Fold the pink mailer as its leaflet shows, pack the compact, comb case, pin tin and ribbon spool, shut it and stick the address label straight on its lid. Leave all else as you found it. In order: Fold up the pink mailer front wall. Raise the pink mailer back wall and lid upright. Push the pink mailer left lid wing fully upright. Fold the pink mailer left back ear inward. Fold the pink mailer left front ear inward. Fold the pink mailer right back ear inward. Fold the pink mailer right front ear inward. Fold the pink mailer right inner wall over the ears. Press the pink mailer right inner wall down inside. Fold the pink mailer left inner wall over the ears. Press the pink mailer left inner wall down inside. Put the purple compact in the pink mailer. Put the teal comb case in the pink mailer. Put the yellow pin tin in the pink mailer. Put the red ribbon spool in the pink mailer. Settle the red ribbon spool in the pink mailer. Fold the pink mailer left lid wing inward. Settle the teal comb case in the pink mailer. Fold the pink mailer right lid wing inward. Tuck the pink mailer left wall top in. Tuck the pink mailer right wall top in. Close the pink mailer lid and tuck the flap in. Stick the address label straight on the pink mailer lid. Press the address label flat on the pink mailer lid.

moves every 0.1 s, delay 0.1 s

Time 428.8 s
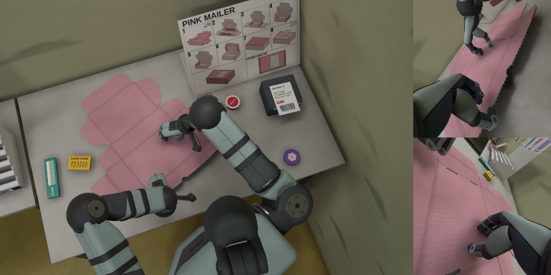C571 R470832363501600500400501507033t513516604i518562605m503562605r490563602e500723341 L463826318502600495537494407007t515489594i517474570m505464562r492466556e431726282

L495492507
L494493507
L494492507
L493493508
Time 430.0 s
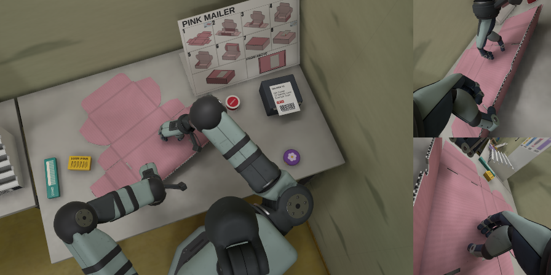C571 R470832363501600500400501507034t513516604i518563605m503563605r490563602e500723341 L456820326503600495537494407007t516489593i517474570m505464562r492466556e426722277

L491502508
Rm501500500
hold
Rm501500500 L498502501
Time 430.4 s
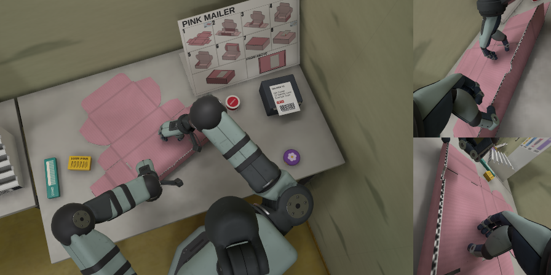C571 R470832363501600500400501507034t513516604i517562605m503563605r490563602e500723341 L454820328502600495537494407006t516488592i517474570m505464562r492466556e426723277

hold
Rm500499500
hold
Ri501502500
hold
Rm499499500 L498501502
Ri501502501 L496502504
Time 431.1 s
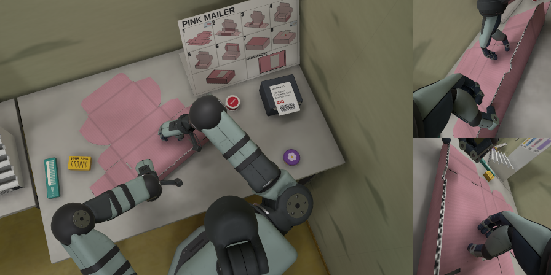C571 R470832363501600500400501507033t513516604i517562605m504562605r490563602e500723341 L454820328502600495537494407006t516488592i517474570m505464562r492466556e426723277

Rt500503500i500500501 L493503506501500501500
Rt500507499i500497500m500499500 L492503507e495507499
Rt500509499i500496500m500498500 L492503508
Rt500506499 L492503508
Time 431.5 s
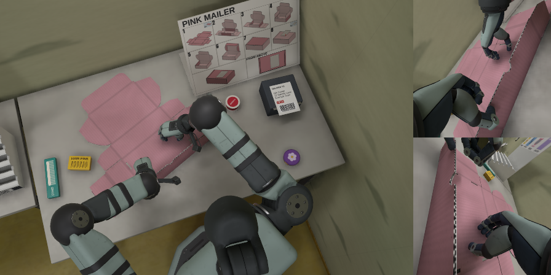C571 R469832363501600500400501507027t513522604i517562605m503561605r490563602e500723341 L452821330502600495537495407006t516488592i517474569m505464562r492466556e424725276

Rt500501500i500497500m500499500 L492503508
Rt500493501i500501501m500502501 L493504508
R506510498m500503501 L494505507
Rt500494501i501501501
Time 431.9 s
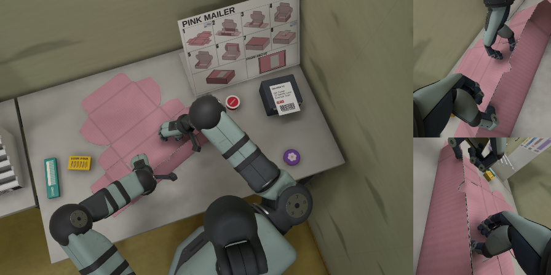C571 R469832363501600500400501507029t513520604i517562605m503561605r490563602e500723341 L449823333502600495537495407006t516488592i517474570m505464562r492466556e424726276

Rt500496501i501501501 L499502502
Rt500496500m500503501
hold
Rt499496500 L499501501
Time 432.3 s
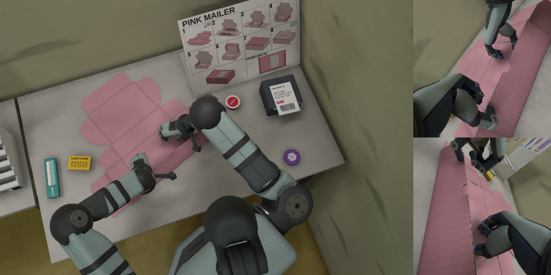C571 R470832363501600500400501507033t513516604i517562605m503562605r490563602e500723341 L449823334502600495537495407006t515488592i517474570m505464562r492466556e424726277

Rt500499500
Rt500501500i501500501
hold
R504511498 L500500501
Rm500503501 L503497498500500500500
L506494494
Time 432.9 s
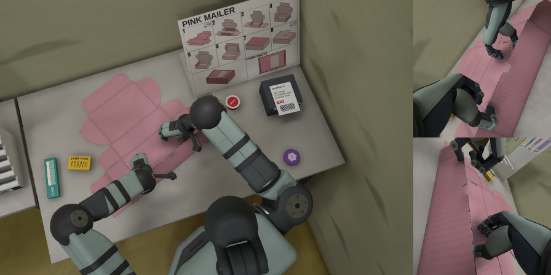C571 R470832363501600500400501507034t513516604i518562605m503562605r490563602e500723341 L450822333502600495537495407006t515488593i517474570m505464562r492466556e424726277

R504510498t500501500 L508492492
L508492491500500500500
Ri501500501 L509493490
L510496489
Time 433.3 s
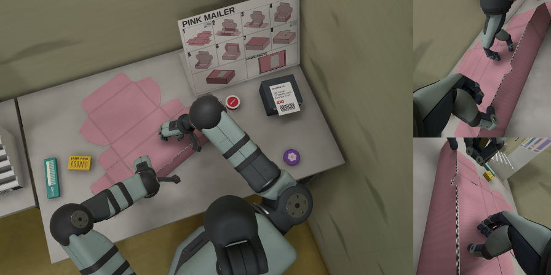C571 R470832363501600500400501507033t513516604i518562605m503562605r490563602e500723341 L453819329502600495537495407006t515487593i517474569m505464562r492466556e425723276

L511498489
L510499490
L507500494
Ri500501501 L503500498
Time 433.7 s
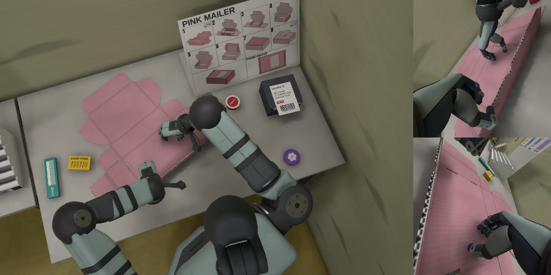C571 R469832363501600500400501507033t513516604i518562605m503562605r490563602e500723341 L457819325502600495537495407005t515487592i517474569m505464562r492466556e427721277

Rm500502501
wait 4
L500501500
hold
hold
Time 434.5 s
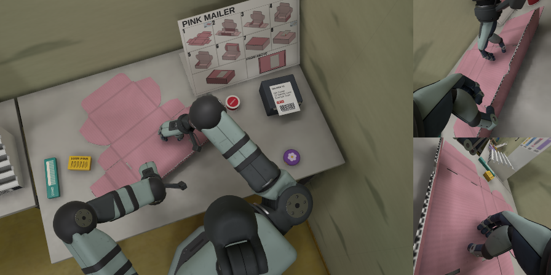C571 R469832363501600500400501507033t513516604i518562605m503562605r490563602e500723341 L457819325502600495537495407005t515487592i517474569m505464562r492466556e427721277

hold
L503505499
Ri500502501 L505509498
Rm500502501 L503510499
